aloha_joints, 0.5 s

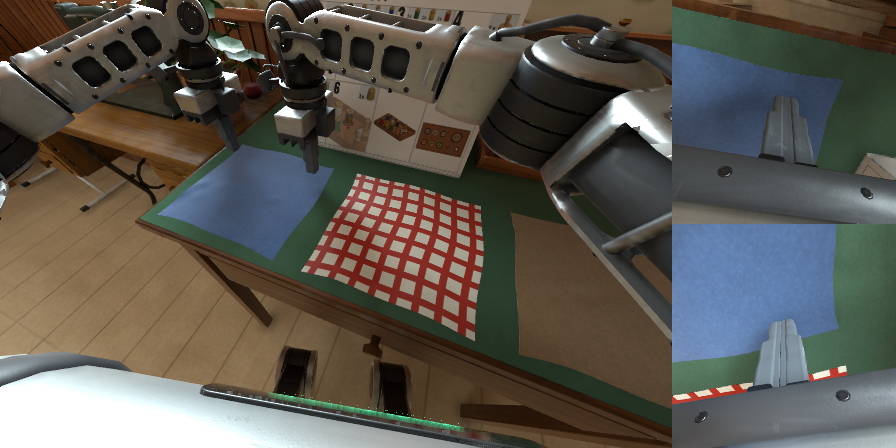R joints 95 -11 -88 55 -87 94 -8, 469 108 818, -1 -1 -100, 96 -27 -1, 0. L joints 84 47 -72 80 83 -102 -74, 518 296 818, 0 0 -100, 96 -27 0, 0. Torso joints 230. Base. Head 8 52. Camera 114 10 1096, 61 9 -79, 14 -99 0
[1.467, 0.818, -1.260, 1.392, 1.455, -1.786, -1.295, 0.00, 1.651, -0.192, -1.534, 0.962, -1.513, 1.645, -0.143, 0.00, 0.230, 0.000, 0.000, 0.000, 0.139, 0.906]

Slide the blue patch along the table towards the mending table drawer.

[1.473, 0.820, -1.256, 1.398, 1.460, -1.796, -1.291, 0.00, 1.659, -0.191, -1.529, 0.972, -1.507, 1.652, -0.133, 0.04, 0.230, 0.000, 0.000, 0.000, 0.137, 0.906]
